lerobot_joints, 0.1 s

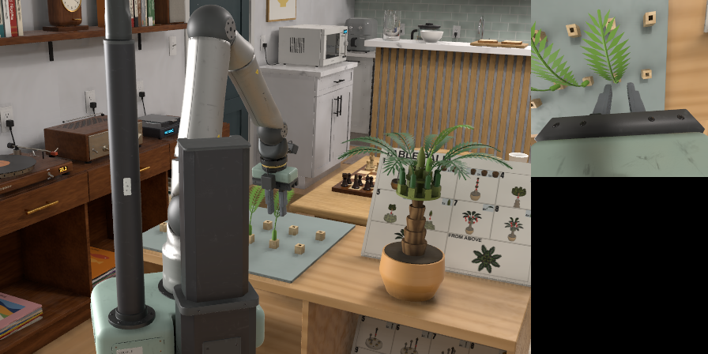R joints 25 11 -20 131 6 31 -2, 319 -272 115, 9 -11 -99, -74 -68 1, 26. Torso joints 516. Base. Camera -1233 258 686, 91 -29 -28, -30 -95 2
{"j1.pos": 25.0, "j2.pos": 10.7, "j3.pos": -20.2, "j4.pos": 131.1, "j5.pos": 5.7, "j6.pos": 30.9, "j7.pos": -1.8, "grip.pos": 23, "t1.pos": 515.6, "forward.pos": 0.0, "left.pos": 0.0, "turn_left.pos": 0.0}

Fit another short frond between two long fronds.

{"j1.pos": 26.2, "j2.pos": 14.5, "j3.pos": -18.2, "j4.pos": 132.0, "j5.pos": 8.8, "j6.pos": 26.3, "j7.pos": -5.6, "grip.pos": 23, "t1.pos": 515.6, "forward.pos": 0.1, "left.pos": 0.1, "turn_left.pos": 0.0}
